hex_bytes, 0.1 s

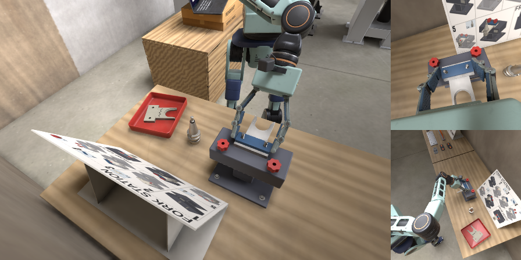R 122 415 316, -33 75 -57, -87 0 50, 89. Camera 579, -5 76 65, 100 7 0

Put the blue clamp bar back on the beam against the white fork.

7FE8008047F8802801406
